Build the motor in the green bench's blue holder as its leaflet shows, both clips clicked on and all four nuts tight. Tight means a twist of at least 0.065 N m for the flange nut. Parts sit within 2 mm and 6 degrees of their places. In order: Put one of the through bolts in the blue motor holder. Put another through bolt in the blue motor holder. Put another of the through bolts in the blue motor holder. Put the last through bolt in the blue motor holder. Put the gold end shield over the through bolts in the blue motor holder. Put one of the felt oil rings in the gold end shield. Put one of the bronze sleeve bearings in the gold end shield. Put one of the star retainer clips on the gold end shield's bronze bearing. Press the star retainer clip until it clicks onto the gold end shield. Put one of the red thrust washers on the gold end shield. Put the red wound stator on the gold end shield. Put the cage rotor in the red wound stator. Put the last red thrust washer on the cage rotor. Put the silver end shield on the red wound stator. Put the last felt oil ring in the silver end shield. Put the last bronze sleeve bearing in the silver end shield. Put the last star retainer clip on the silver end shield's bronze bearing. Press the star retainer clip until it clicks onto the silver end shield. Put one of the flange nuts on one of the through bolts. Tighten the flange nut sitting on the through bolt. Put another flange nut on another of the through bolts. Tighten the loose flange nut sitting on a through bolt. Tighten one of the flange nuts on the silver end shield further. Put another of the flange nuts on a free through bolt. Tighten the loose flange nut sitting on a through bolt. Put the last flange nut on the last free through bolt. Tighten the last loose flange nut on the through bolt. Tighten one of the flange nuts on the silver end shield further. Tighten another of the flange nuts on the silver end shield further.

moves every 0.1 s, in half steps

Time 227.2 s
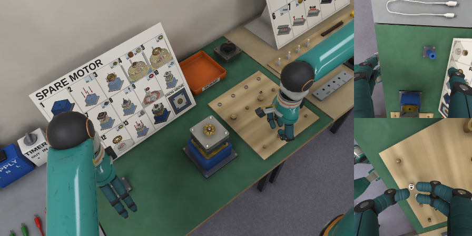C556 R561685358500600500479500598009t500486629i512513631m488512631e628615390 L450650307500600500444500583126t500576646i512426647m488426647e469609237

R500522494
R501520496500502500500
R501518499
R500516500
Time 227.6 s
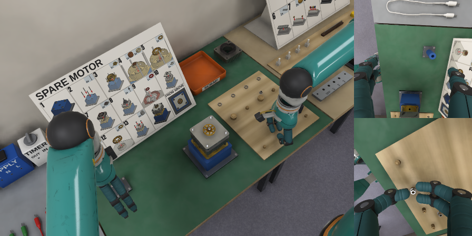C556 R561690357500600500480500598009t500486629i512513631m488512631e626617390 L450650307500600500444500583126t500576646i512426647m488426647e469609237

R500510500
hold
hold
Rt500505500i500496500m500496500
Ri500495500m500495500
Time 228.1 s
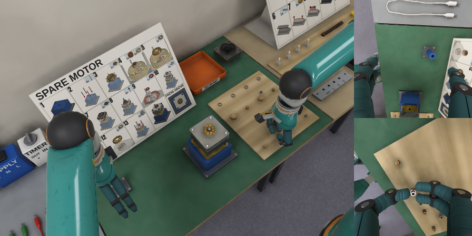C556 R561690357500600500480500598005t500488629i512511631m488511631e626618390 L450650307500600500444500583126t500576646i512426647m488426647e469609237

Rt500505500i500495500m500495500
Rt500504500i500495500m500495500
Rt500500499i500500499m500499499
R500492500t500501498i500499499m500497498
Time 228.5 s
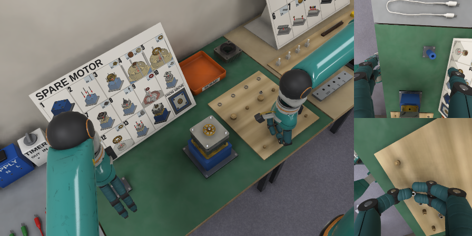C556 R561690357500600500480500598001t500490630i512507630m488509632e626618390 L450650307500600500444500583126t500576646i512426647m488426647e469609237

R500482500m500497497e501486496
R500472500t500503499i500498500m500496498
R500468500
R500478500
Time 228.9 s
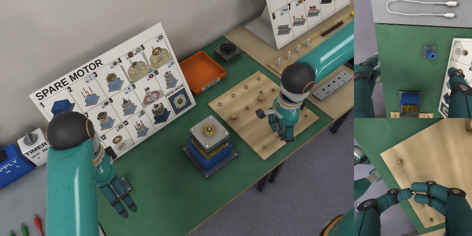C556 R561684357500600500480500598000t500490630i512506630m488509632e627615390 L450650307500600500444500583126t500576646i512426647m488426647e469609237

R500492500
hold
hold
R476476497500502500500
R450450496
